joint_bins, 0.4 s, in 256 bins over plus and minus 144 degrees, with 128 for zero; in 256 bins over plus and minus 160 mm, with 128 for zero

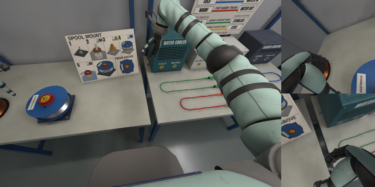R joints 81 34 -45 54 129 -127 146, 588 -107 265, -32 72 -62, 24 -57 -79, 50, tips 13 8 105, 20 71 105, 5 71 106. L joints 94 98 -107 101 -136 68 -110, 481 535 216, 0 -1 -100, -62 -79 0, 81, tips 13 11 103, 20 -89 104, 5 -90 105. Torso joints 273. Base. Camera 118 -9 609, 56 -9 -83, -14 -99 1

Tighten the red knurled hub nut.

done
